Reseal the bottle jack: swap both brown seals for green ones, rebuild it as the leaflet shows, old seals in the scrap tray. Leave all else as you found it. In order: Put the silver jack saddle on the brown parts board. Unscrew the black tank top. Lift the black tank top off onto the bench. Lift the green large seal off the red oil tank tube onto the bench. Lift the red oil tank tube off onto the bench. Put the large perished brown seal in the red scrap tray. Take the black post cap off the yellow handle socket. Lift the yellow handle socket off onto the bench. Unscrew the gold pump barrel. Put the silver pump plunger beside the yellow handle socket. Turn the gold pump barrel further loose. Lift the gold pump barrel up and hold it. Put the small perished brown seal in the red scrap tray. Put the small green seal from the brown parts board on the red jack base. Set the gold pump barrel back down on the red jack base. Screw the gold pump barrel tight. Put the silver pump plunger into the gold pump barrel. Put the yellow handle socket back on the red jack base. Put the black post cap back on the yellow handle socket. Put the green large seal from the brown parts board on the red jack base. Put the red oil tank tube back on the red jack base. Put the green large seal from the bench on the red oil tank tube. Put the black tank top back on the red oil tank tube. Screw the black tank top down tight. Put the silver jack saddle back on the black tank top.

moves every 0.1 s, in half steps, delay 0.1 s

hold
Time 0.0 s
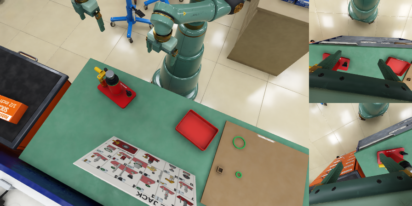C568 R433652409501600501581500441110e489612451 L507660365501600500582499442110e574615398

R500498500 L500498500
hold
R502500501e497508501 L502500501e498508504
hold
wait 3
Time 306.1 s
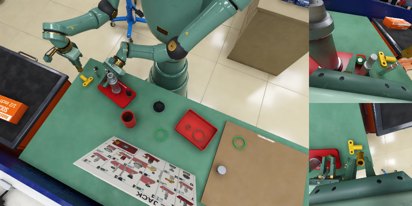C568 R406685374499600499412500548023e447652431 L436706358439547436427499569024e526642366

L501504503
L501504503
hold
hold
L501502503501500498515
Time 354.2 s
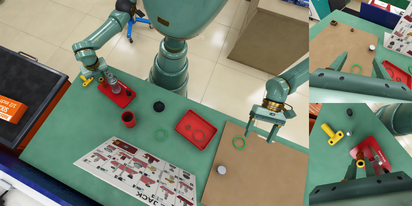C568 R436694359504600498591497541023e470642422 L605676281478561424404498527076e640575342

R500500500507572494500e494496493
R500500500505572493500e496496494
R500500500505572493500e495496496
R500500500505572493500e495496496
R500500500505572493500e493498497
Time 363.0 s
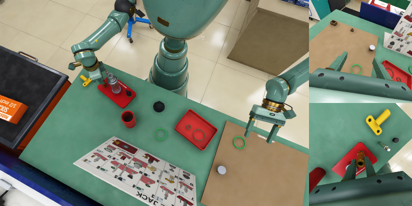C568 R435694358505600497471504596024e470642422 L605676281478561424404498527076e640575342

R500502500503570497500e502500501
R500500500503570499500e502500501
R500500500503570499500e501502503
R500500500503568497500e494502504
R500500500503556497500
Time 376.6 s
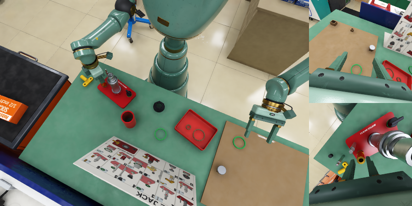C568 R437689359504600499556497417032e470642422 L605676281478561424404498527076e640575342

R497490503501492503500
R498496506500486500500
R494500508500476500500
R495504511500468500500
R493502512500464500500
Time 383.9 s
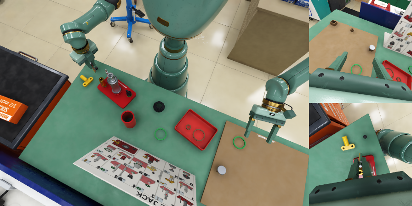C568 R425681373499600501563500578011e452644438 L605676281478561424404499527076e640575342

R511462485
R517472475
R524484462
R532492455e512488462
R531492457
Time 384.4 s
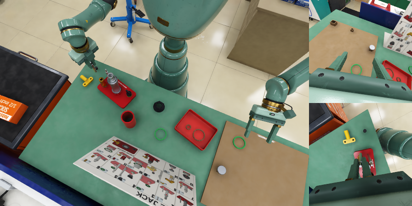C568 R429674367499600501563499578011e449641432 L605676281478561424404499527076e640575342

R525494465
R519494475
R512496486
R504498495
hold
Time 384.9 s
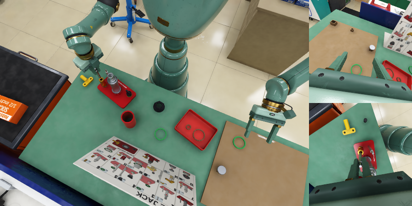C568 R435672358499600501563499578011e452638425 L605676281478561424404499527076e640575342

hold
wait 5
R499502502
R499504502
R502508501
R502510501
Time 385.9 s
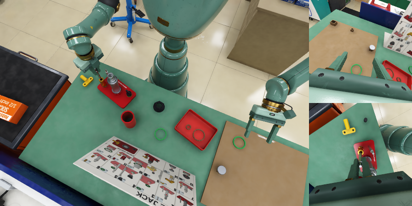C568 R435673359499600501563500578011e452639425 L605676281478561424404499527076e640575342

R501512503
R501512503
R501510503
R501506503
hold
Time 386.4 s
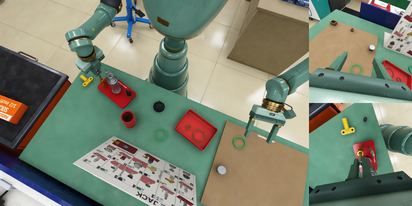C568 R435676359499600501563499578011e455640426 L605676281478561424404498527076e640575342

hold
R500500500
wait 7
R500500500
hold
R500502500
R499504502
R499506502
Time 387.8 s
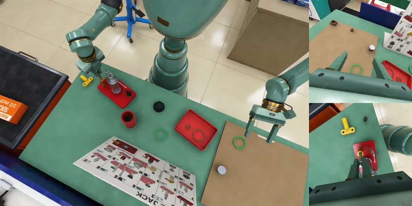C568 R435677359499600501563499578011e455640426 L605676281478561424404498527076e640575342

R500506500
R502506501
R499504502
R499502502
hold
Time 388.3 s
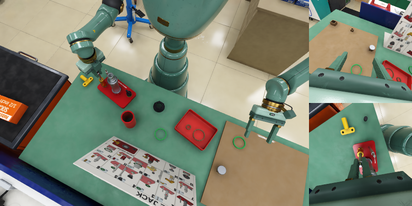C568 R435678359499600501563500578011e456640426 L605676281478561424404498527076e640575342

R500500500
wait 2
R500504500
R500508500
R501514503
R502516501
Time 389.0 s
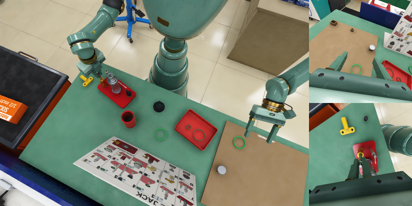C568 R435680359499600501563499578011e457641425 L605676281478561424404499527076e640575342

R500520500
R500520500
R500520500e506504502
R502518501
R502520501
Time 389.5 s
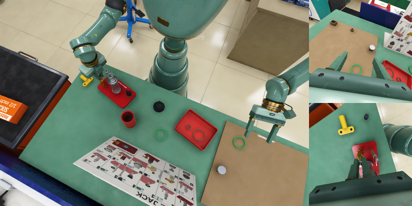C568 R435685359499600501563499578011e460642425 L605676281478561424404499527076e640575342

R500518500
R500516500
R499512502
hold
hold
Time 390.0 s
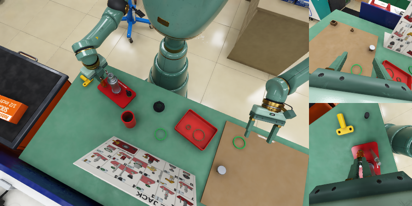C568 R435689359499600501563500578011e462642425 L605676281478561424404498527076e640575342

hold
R500502500500500500524
hold
hold
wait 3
R493498506
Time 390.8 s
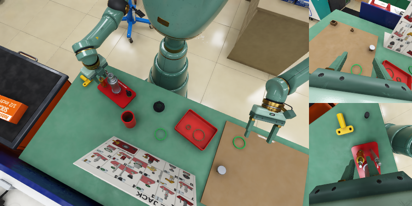C568 R435690359499600501563500578035e462642425 L605676281478561424404498527076e640575342

R486496514
R476494522
R468496525
R460504522
R453512519e476496510
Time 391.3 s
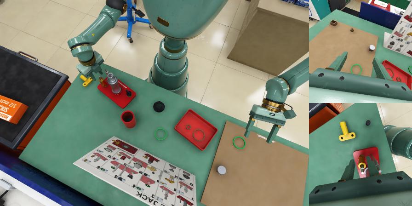C568 R430689363499600501563500578035e460643428 L605676281478561424404498527076e640575342

R452518517
R449520518
R450520516e499494491
R451522514
R458526513
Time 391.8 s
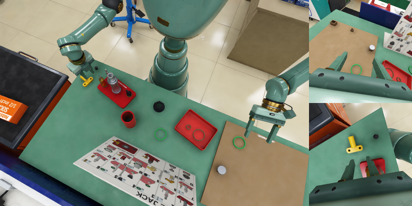C568 R417694367500600501563499578035e455642428 L605676281478561424404499527076e640575342

R460530512
R466530509e500492485
R470530509
R475524507
R480516507
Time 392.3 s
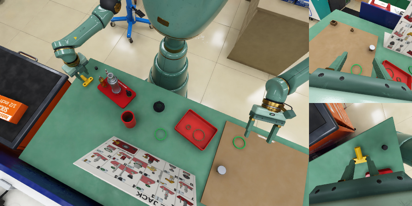C568 R408702370500600501563499578035e454639425 L605676281478561424404499527076e640575342

R490510504
hold
hold
hold
hold
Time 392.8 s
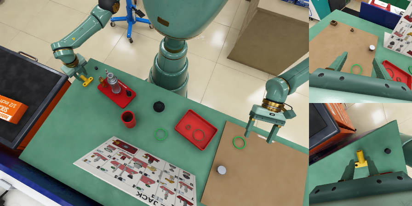C568 R406704371499600501563500578035e453638424 L605676281478561424404498527076e640575342

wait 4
R502504501
R502510501
R500516500
R500518500
R500522500e508496486
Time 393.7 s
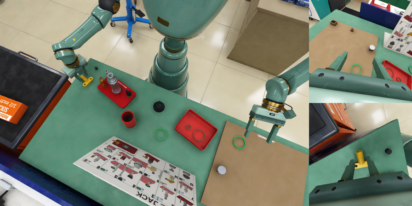C568 R406706370499600501563500578035e453638424 L605676281478561424404498527076e640575342

R499522502
R500518500
R499510502
R500504500
hold
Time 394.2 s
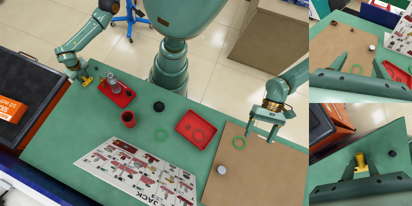C568 R406711370500600501563500578035e453637421 L605676281478561424404498527076e640575342

R500500500
hold
R499500502500500500493
hold
R500500500500500500493
hold
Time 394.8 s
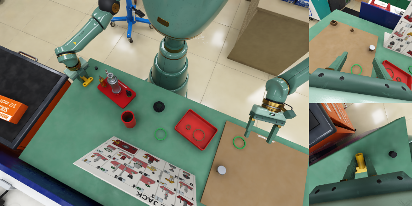C568 R406711371499600501563500578028e453637421 L605676281478561424404499527076e640575342

R500498500500500500493
hold
R499498502500500500493
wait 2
R500500500500500500504
hold
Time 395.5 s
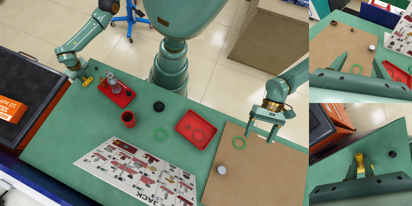C568 R406711371499600501563499578019e453637421 L605676281478561424404498527076e640575342

hold
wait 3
R502486501
R502474501
R502458501
R506446500
